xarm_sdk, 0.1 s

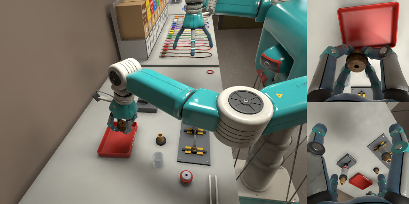R 416 -48 257, 0 0 -100, 0 100 0, 126, tips 0 -73 123, 72 0 123, 0 72 123, -72 0 123. L 644 288 119, 25 0 -97, 65 -74 17, 21, tips 0 17 122, 17 0 122, 0 -17 122, -16 0 121. Base. Camera 425 689 564, 19 -76 -63, -98 -16 -10
right.set_servo_cartesian([416.4, -48.4, 256.5, -180.0, -0.1, 180.0])
right.set_gripper_position(850)
right.move_thumb(0.0, -72.6, 123.2)
right.move_index(72.4, 0.0, 123.3)
right.move_middle(0.0, 72.4, 123.3)
right.move_ring(-72.4, 0.0, 123.3)
left.set_servo_cartesian([643.6, 288.4, 119.5, 170.2, -10.7, 42.8])
left.set_gripper_position(139)
left.move_thumb(0.0, 16.7, 121.9)
left.move_index(17.3, 0.0, 121.9)
left.move_middle(0.0, -17.3, 121.7)
left.move_ring(-16.2, 0.0, 121.3)
base.move(0.0, 0.0, 0.0)

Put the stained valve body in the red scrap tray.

right.set_servo_cartesian([416.6, -48.5, 256.4, -180.0, -0.1, 180.0])
left.set_servo_cartesian([676.9, 287.7, 101.9, 169.2, -11.8, 43.0])
left.set_gripper_position(41)
left.move_thumb(0.0, 13.1, 120.2)
left.move_index(11.3, -1.0, 119.9)
left.move_middle(-1.0, -9.3, 118.7)
left.move_ring(-11.2, -1.0, 119.3)
base.move(0.3, 0.0, 0.0)
